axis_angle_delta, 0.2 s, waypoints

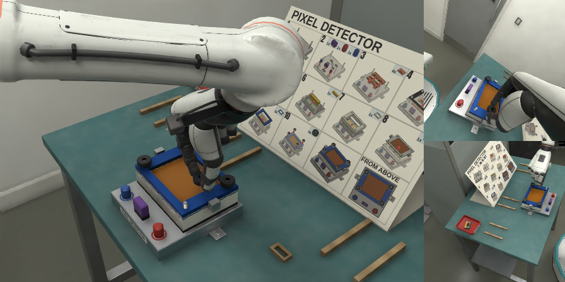R 492 -130 124, 1 0 -100, 34 94 0, 9, tips 22 46 177, 22 88 178, 10 64 89, -14 61 79, -32 59 72. Base. Camera 68 -517 611, 61 52 -59, 64 -77 -2

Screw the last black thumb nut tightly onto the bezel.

position: -2.3 0.4 -0.2; rotation: 0.25 0.95 0.18 0.7; gripper: 0.0; thumb: 0.1 1.2 -0.3; index: 0.2 -1.1 -0.3; middle: 0.0 0.0 0.0; ring: 0.0 0.0 0.0; little: 0.1 0.0 0.0
base: 0.0 0.0 0.0
